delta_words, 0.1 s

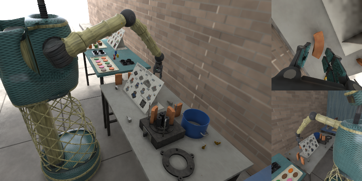R 232 781 1425, 0 100 0, -96 0 29, 48. Base. Camera 892, 2 54 84, 100 -3 0

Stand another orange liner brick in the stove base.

R right 0 tipaway 0 close 37 B500500500
